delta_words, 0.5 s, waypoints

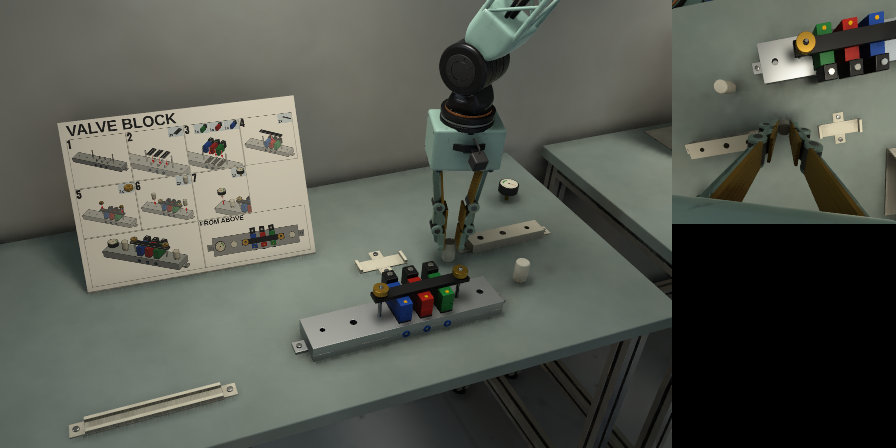R 222 761 1034, 0 100 0, -100 0 -3, 23. Camera 823, 1 58 81, 100 -1 0

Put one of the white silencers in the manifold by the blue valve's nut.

R left 3 up 49 near 4 tipaway 1 ccw 3 tipleft 1 close 23
